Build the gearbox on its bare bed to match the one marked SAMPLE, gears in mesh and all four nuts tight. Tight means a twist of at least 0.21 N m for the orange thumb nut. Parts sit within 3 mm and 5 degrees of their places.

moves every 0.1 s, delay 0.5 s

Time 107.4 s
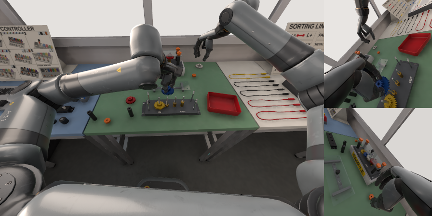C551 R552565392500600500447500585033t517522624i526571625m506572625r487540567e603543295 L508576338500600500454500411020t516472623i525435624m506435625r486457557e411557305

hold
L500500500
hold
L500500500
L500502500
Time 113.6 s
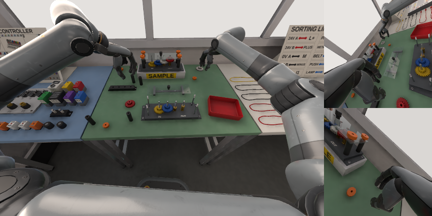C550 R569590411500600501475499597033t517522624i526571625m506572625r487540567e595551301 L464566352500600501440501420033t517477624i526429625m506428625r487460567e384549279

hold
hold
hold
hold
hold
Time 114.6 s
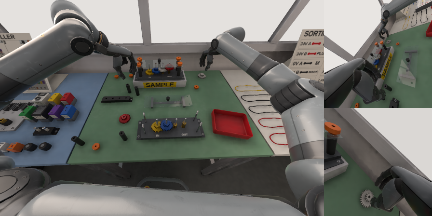C551 R569591411500600500475500597033t517522624i526571625m506572625r487540567e595551300 L464567351500600500440500420033t517477624i526429625m506428625r487460567e384549277

R499504499
R499508499
R499511500
R500508500
hold
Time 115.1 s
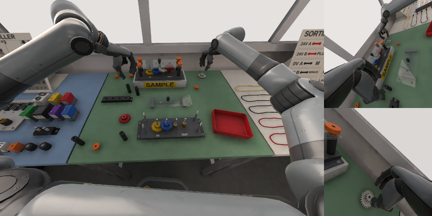C551 R569591411500600500475500597033t517522624i526571625m506572625r487540567e595551300 L464567352500600500440500420033t517477624i526429625m506428625r487460567e384549277

hold
hold
hold
hold
hold
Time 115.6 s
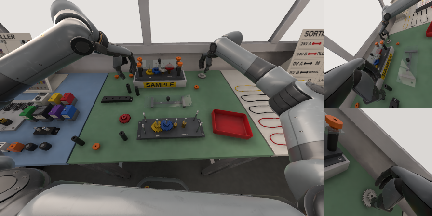C551 R569595411500600500475500597033t517522624i526571625m506572625r487540567e595553300 L464567352500600500440500420033t517477624i526429625m506428625r487460567e384549277

R501500499
hold
R500500500
hold
R500500500
R501504500
R502509500
R501516500
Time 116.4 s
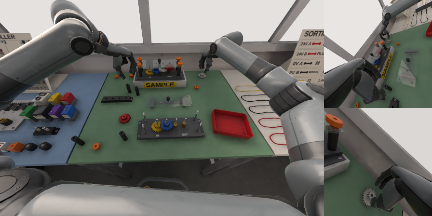C551 R569595411500600500475500597033t517522624i526571625m506572625r487540567e595553300 L464567352500600500440500420033t517477624i526429625m506428625r487460567e384549278

R500520500
R500518500
R500511499
R500504499
hold
hold
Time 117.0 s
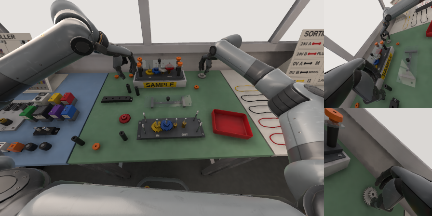C551 R570598411500600500475500597033t517522624i526571625m506572625r487540567e595555300 L464567352500600500440500420033t517477624i526429625m506428625r487460567e384549278

Rt500505500i500495500m500495500
R500501500
Rt500505500m500495500
Rt500504500i500495500m500495500
Rt500504500i500495500m500495500
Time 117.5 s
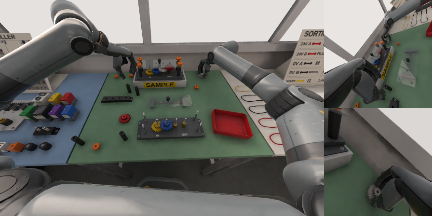C551 R569604411500600500475500597033t517522624i526571625m506572625r487540567e595557300 L464567352500600500440500420033t517477624i526429625m506428625r487460567e384549278

Rt500502499i500499499m500499499
Rt501506498i500499499m500498498r500500498
Rt501511497i500498499m500497498r500500497
Rt501510498
Ri500496499m500496499r500500497
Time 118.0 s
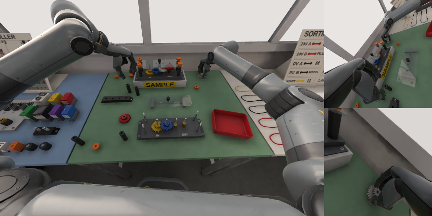C551 R569604411500600500475500597023t517527624i525566625m506566625r487540567e595557300 L464567352500600500440500420033t517477624i526429625m506428625r487460567e384549278

Rt501509498m500495499r500500497
Ri500495499
Rr500500497
R500497500
R499490499
R494479492500501500500r500501498
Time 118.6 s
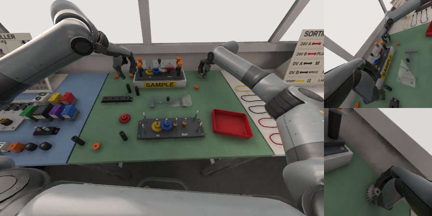C551 R570604411500600500475500597021t517529623i525566624m506566624r487540562e595557300 L464567352500600500440500420033t517477624i526429625m506428625r487460567e384549278

R485471480500503500500
R478468470500504500500e524488484
R474471464500504500500r500501498e523486484
R471474462499504500500e519488484
R470477460499505500500e514493488
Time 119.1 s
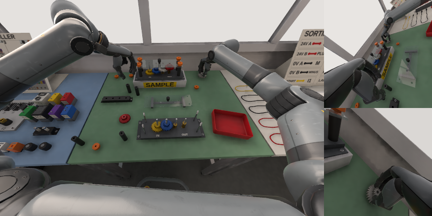C551 R568600409500600500475500597020t517529623i525565624m506566625r487541559e596556298 L464567351500600500440500420033t517477624i526429625m506428625r487460567e384549277

R469479459499505500500e511492490
R469480459499505500500
R468480458499505500500
R468483458499505500500
R468484458499505500500
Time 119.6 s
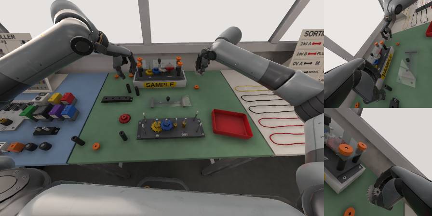C551 R556585392500600501482499598020t517529623i525565624m506566625r487542556e606551292 L464567352500600500440500420033t517477624i526429625m506428625r487460567e384549278

R468485458499505500500
R467486457499505500500
R466487457499505500500
R468491459499504500500e489493511
R471495462500504500500e488493511
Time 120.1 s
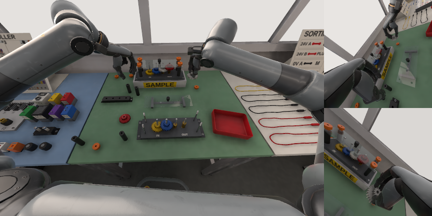C551 R539576369500600500492500600020t517529623i525565624m506566625r487542556e611547288 L464567352500600500440500420033t517477624i526429625m506428625r487460567e384549278

R478499470500504500500
R486503482
R493505491
R498503497499500500500
hold
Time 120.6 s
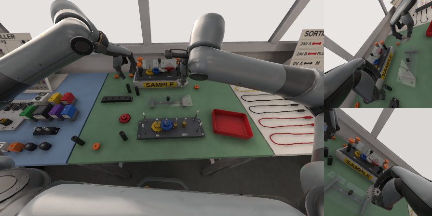C551 R522569346500600500501500600020t517529623i525565624m506566625r487542556e607544291 L464566352500600500440500420033t517477624i526429625m506428625r487460567e384549278

hold
B499500500
B491500500
B476500500
B461500501
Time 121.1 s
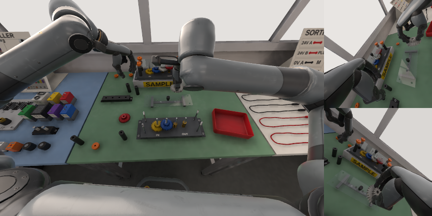C551 R517570339500600500505500600020t517529623i525565624m506566625r487542556e603543294 L464566352500600500440500420033t517477624i526429625m506428625r487460567e384549278

B452500501
B449500501
B453500501
B463500501
B478500500
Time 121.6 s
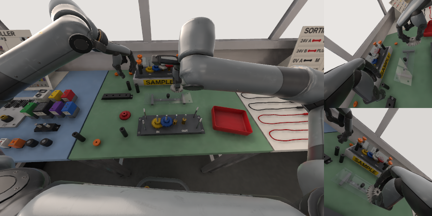C551 R517570339500600499504501600020t517529623i525565624m506566625r487542556e603542295 L464566351500600499440499420033t517477624i526429625m506428625r487460567e384549278

hold
hold
hold
hold
hold
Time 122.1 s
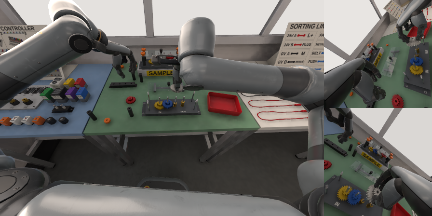C550 R517569339500600500504500600020t517529623i525565624m506566625r487542556e604543296 L464565352500600500440501420033t517477624i526429625m506428625r487460567e385549280

hold
hold
hold
hold
hold
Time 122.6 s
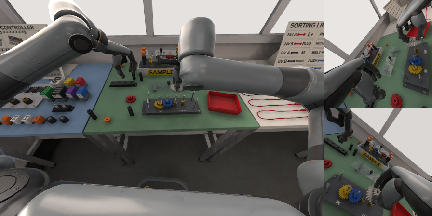C551 R517570339500600500504500600020t517529623i525565624m506566625r487542556e603543294 L464566352500600500440500420033t517477624i526429625m506428625r487460567e384549278

R500496500 L498504500500499500500
R500494501 L496510500500498500500
R501496502 L493521500500497500500
R501499502 L491531500500496500500
R501503502 L491539501500495500500
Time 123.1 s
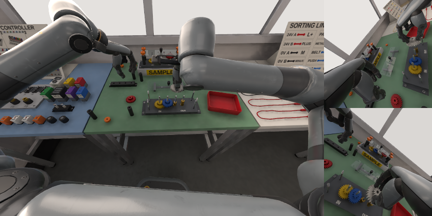C551 R517570339500600500504500600020t517529623i525565624m506566625r487542556e603543294 L464566352500600500440500420033t517477624i526429625m506428625r487460567e384549278

R501505501 L491542501500496500500
R500504501 L493539500500497500500
R500501500 L495532500500497500500
L498522500
L499513500
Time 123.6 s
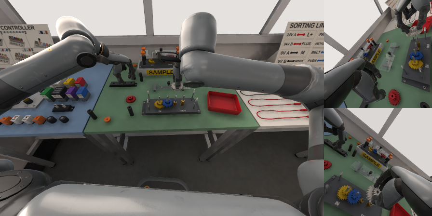C551 R517568340500600500504500600020t517529623i525565624m506566625r487542556e603542294 L460579352500600500445500417033t517477624i526429625m506428625r487460567e382552272

L500506500
hold
hold
hold
R500503500500503500500 L500502500
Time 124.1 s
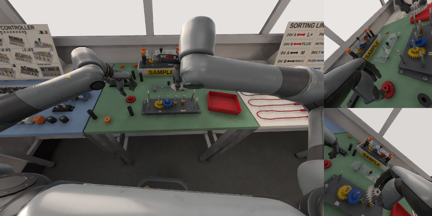C551 R517569340500600500504500600020t517529623i525565624m506566625r487542556e604543294 L458593352501600500448500415033t517477624i526429625m506428625r487460567e381556269

R500508501500505500500 L500506500500500501500
R500516501500505500500t500509498i500497499m500494498r500501500 L500512501
R500523501500505499500 L500516501
R500524500 L500518500
R500522500500501500500 L500516500
R500516499 L500511500501500500500
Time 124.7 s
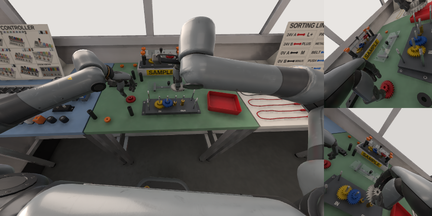C551 R517570340500600500506500600020t517529623i525565624m506566625r487542556e603543295 L458595352500600500448500415033t517477624i526429625m506428625r487460567e381557269

R500509499 L500507500
R500504500
R500501500
hold
Lt500497500i500503500m500503500
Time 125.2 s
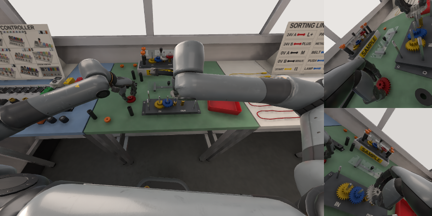C551 R517581341500600500513500599020t516529623i525565624m506565624r486543556e602548295 L458602352500600500448500415033t517477624i526429625m506428625r487460567e381560268

Lt500495500i499505500m500505500
L500501500i499506500m500505500
Lt500496500i499506500m500506500
Lt500499500i500501500m500501500
Lt500496499i500502499m500502499r500500499
Lt501491498i500503499m500503498r500500497
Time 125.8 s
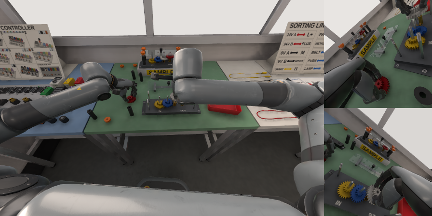C551 R517583340500600500513500599020t516529623i525565624m506565624r486543556e603549295 L458604352500600501448500415032t517477624i526429625m506429625r487460567e381561268

Lt501490497i500504498m500504498
Lt501489498i500505499m500505499r500500497
Lt501490498r500500497
Lm500505498r500500497
Lr500500497
hold
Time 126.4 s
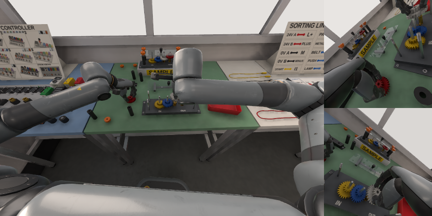C551 R517583341500600500513500599020t516529623i525565624m506565624r486543556e603549295 L458604352500600500448500415022t517473623i525434625m506435624r487460565e381561268

Lr500499497
R500503500t502509498
R500506500
R500511500 Lr500499498
R500514500
R500515501
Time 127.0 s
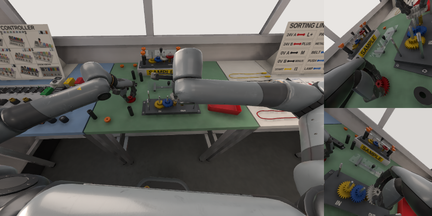C551 R517583341500600500513500599020t516529623i525565624m506565624r486543556e603549295 L458604352500600500448500415021t517472623i525435624m506435624r487460560e381561268

R500514500e501502499
R500511500
R500506500
R500503500
hold
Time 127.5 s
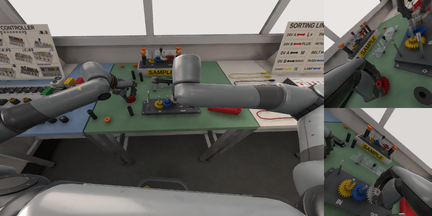C551 R517588341500600500513500599020t517529623i525565624m506565624r486543556e603551295 L458604352500600500448500415021t517472623i525435624m506435624r487458557e381561268

hold
Rt501505499i500498500m500497499 L500494500
R500501500t500499500i500499500m500499500 L501486500
Ri500501500m500501500 L506472499
R501500500 L511462497500499500500t500494498i500502499m500503499r500499500
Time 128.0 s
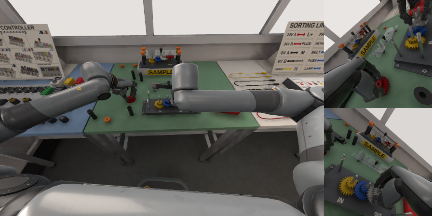C551 R517592341500600500513500599020t517529623i525565624m506565624r486543556e603552294 L458604352500600500448500415021t517472623i525435624m506435624r487458556e381561268

R504495500500499500500m500501500 L520458496500497500500
R508488501500497500500i500501500 L528460495500496500500
R518479502500492500500 L535464494500496500500i500503500m500504499
R530472503500487500500t500499500m500501500r500500501 L540468492500496500500t500493499e523496536
R538471504500484501500r500499505 L544473491500495500500t500492498i500504499e526495537
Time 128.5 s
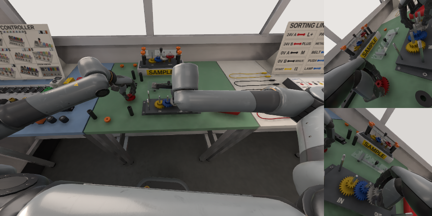C551 R517592341500600500513500599022t517527623i525565624m506566625r486543556e603552294 L459598352500600500448500415020t517472623i525435624m506435624r487458556e381559269

R542472504500483501500r500497506 L546478491500495500500t500491498m500505499
R542474505500483500500r500498507 L547483492500495500500t500490498i500505499
R542476505500482500500r500499505 L547486492500494500500m500506498
R542478505500482500500i500501500r500500504 L548489491500494500500
R542479504500482500500 L549491490500494500500
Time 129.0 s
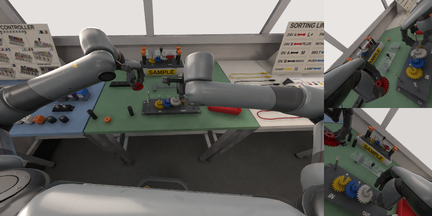C551 R525584341501600500501500600023t517527623i525567624m506567625r486543556e611547287 L475577349500600500454500411021t517472623i525435625m506434624r486457556e389556283

R538483504500484500500 L549495490500494500500
R532487504500487500500 L548499491501494500500
R522493503500491500500 L543503493501495500500
R513497501500494500500 L536506494500496499500
R506499500 L523508495500497499500
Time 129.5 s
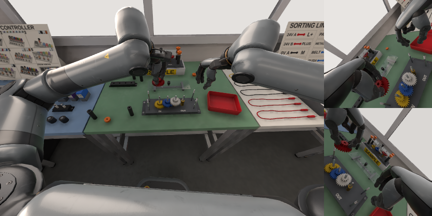C551 R550569344500600500465500594025t517526623i525567624m506568625r487541566e626534259 L503568344500600500465500406020t517471623i525436625m506435625r486457556e414553307

L511508497
L503505499t500494498i500503499m500504498
hold
Lm500504499
L500500500
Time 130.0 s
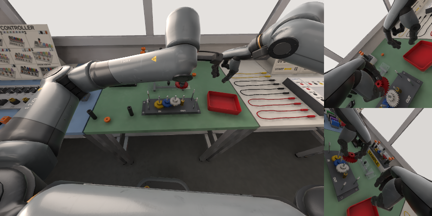C551 R563565346500600501448499586025t517526623i525568624m506568625r487541566e627530252 L525568341499600500474500403020t517471623i525436625m506435625r486457556e432551314

L500501500
L500504500
L500508500500501500500e499499500
Re499497500 L500516500
R500500500 L500522500500501500500
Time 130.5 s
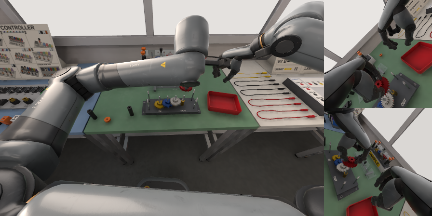C551 R563565346500600501448500585025t517526623i525568624m506568625r487541566e627530252 L528571340500600500475500403020t517472623i525436624m506435624r486457556e435552314

L500524500
L500522500
L500516500
L500509500
L500504500
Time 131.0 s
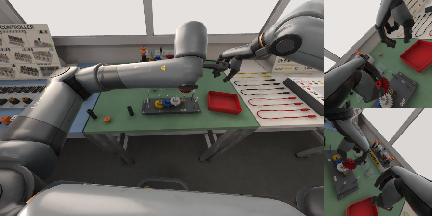C551 R563564346500600501448500585025t517526623i525568624m506568625r487541566e627529252 L528576340500600500474500403020t517472623i525436624m506435625r486457556e433553314

hold
hold
L500503500
L500507500
L500511500
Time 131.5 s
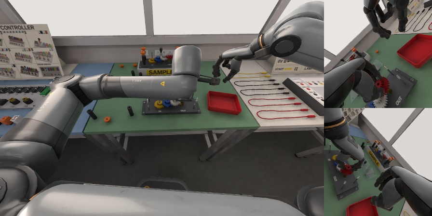C551 R563565346500600501448500585025t517526623i525568624m506568625r487541566e627529252 L528584340500600500474500404020t517472623i525436624m506435625r486457556e432557313

L500514500
L500512499
L500507499
L500503500
hold
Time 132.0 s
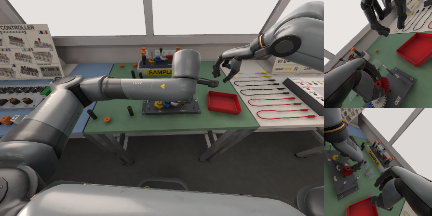C551 R563565346500600501448500585025t517526623i525568624m506568625r487541566e627529252 L528587340500600500473500404020t517472623i525436624m506435625r486457556e432558313

hold
L500501500t500495499i500502500m500503499
Lt500498500i500501500m500501500
L499502500t500501500i500499500m500499500
L499501500t500501500i500498500m500498500
